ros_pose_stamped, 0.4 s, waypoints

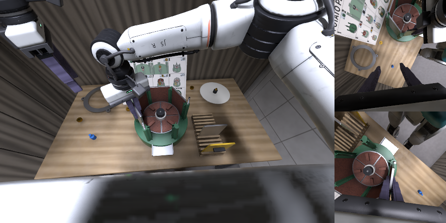R 392 105 215, 0 0 -100, -52 86 0, 7. L 451 293 345, 0 0 -100, -86 -51 0, 70. Base. Head -3 56. Camera 141 -4 598, 56 -3 -83, -5 -100 0
right_pose: {position: {x: 0.3922, y: 0.1047, z: 0.2151}, orientation: {x: 0.268, y: -0.963, z: 0.001, w: 0.001}}
right_gripper: {position: 0.0068}
left_pose: {position: {x: 0.4509, y: 0.2929, z: 0.3447}, orientation: {x: -0.869, y: 0.494, z: 0.000, w: 0.001}}
left_gripper: {position: 0.0699}
base: {forward: 0.0000, left: 0.0000, turn_left: 0.000}
head: {pan: -0.052, tilt: 0.977}

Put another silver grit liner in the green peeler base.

right_pose: {position: {x: 0.3928, y: 0.1036, z: 0.1700}, orientation: {x: 0.268, y: -0.963, z: 0.000, w: 0.000}}
right_gripper: {position: 0.0000}
left_pose: {position: {x: 0.4504, y: 0.2929, z: 0.3448}, orientation: {x: -0.869, y: 0.494, z: 0.000, w: 0.001}}
base: {forward: -0.0001, left: 0.0000, turn_left: 0.000}
head: {pan: -0.050, tilt: 0.976}
